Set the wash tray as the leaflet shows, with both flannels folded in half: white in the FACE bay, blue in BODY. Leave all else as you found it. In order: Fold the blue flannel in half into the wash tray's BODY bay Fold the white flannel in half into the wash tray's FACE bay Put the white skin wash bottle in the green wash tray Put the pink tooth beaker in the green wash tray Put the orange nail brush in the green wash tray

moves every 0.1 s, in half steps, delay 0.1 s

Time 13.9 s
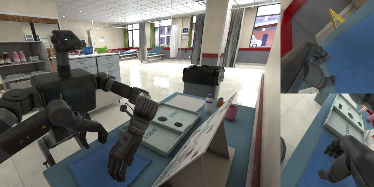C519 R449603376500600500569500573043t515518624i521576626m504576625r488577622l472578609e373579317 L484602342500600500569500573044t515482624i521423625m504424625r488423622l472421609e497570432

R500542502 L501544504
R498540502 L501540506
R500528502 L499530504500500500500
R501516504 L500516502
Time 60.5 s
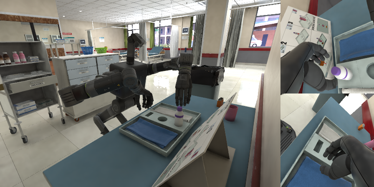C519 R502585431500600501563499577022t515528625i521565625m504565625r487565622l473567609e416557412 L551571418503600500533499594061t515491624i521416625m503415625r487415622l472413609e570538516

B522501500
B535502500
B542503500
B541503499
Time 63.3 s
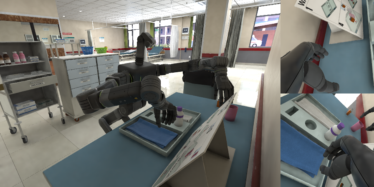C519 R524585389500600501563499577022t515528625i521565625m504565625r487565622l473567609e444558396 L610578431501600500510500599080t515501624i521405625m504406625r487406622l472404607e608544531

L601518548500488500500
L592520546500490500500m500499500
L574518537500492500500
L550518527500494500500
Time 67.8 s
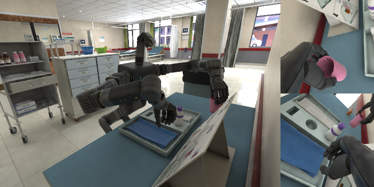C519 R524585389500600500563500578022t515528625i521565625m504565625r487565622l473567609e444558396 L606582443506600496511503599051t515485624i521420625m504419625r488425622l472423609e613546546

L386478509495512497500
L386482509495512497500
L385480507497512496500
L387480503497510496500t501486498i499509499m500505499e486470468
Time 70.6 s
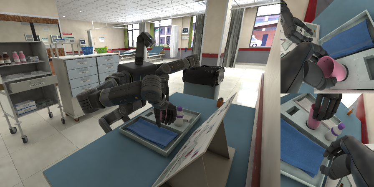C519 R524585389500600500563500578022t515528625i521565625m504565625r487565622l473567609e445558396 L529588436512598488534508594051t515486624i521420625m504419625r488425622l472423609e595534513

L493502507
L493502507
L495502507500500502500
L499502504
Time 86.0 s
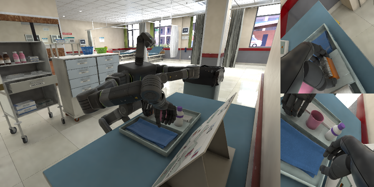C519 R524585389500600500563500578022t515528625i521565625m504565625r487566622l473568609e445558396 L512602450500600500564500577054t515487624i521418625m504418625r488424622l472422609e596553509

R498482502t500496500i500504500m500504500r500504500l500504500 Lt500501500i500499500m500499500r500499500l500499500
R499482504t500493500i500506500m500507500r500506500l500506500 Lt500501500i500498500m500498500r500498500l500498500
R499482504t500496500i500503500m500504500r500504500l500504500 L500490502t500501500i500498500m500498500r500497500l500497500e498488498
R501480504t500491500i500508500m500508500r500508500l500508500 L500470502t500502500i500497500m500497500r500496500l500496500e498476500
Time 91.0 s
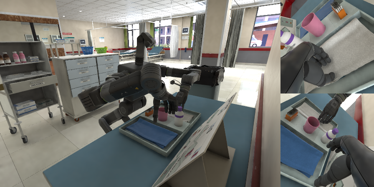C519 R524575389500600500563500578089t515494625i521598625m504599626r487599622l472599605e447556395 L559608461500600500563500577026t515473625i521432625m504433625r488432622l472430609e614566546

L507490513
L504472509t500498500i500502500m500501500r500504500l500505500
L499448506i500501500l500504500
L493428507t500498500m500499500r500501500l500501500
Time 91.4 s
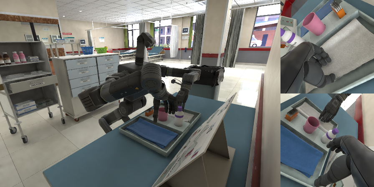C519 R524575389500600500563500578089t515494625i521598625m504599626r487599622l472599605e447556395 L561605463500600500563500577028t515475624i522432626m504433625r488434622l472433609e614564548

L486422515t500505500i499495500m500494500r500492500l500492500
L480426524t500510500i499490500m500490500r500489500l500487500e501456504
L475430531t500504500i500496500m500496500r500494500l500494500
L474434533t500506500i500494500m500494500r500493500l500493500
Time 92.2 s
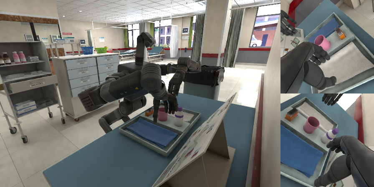C519 R524575389500600500563500578089t515494625i521598625m504599626r487599622l472599605e447556395 L552577472500600500563500577052t515486624i521420626m504420625r487419622l472417610e614548550

L486464521t500510500i500490500m500490500r500490500l501494499
L492480512t500515500i500485499m500485500r500485500l501490498
L499494504t500513500i500487499m500487500r500487500l500491497
Ll500493497
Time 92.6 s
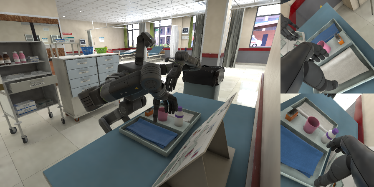C519 R524575389500600500563500578089t515494625i521598625m504599626r487599622l472599605e447556395 L550571475500600500563500577078t515499625i521406626m504407625r487406622l473408608e614546550

Ll499495498
hold
hold
hold
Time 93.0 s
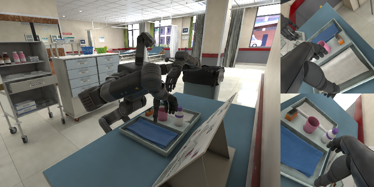C519 R524575389500600500563500578089t515494625i521598625m504599626r487599622l472599605e447556395 L550571475500600500563500577088t515505624i521401625m504402625r487401622l472401605e614546550

hold
hold
hold
hold
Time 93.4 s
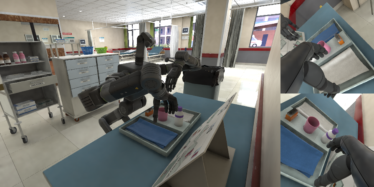C519 R524575389500600500563500578089t515494625i521598625m504599626r487599622l472599605e447556395 L550571475500600500563500577088t515505625i521401625m504402625r487401622l472401605e614546550

hold
hold
hold
hold
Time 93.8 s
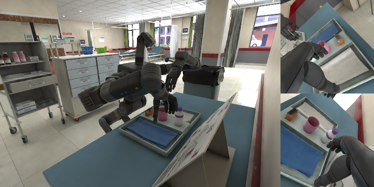C519 R524575389500600500563500578089t515494625i521598625m504599626r487599622l472599605e447556395 L550571475500600500563500577088t515505625i521401625m504402625r487401622l472401605e614546550

done
